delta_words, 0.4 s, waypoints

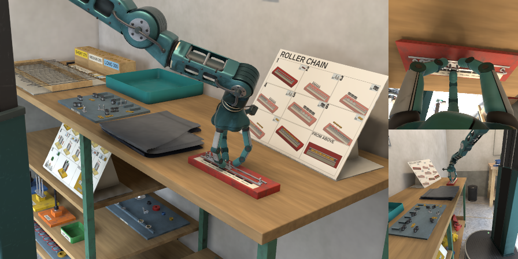R 104 511 1225, 0 100 0, 26 0 -96, 25, tips 0 -21 152, 17 10 152, -19 11 152. Base. Camera 551, 1 33 94, 100 -3 0

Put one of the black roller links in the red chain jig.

R up 7 open 1t500499500i501500500m500500500 B500500500
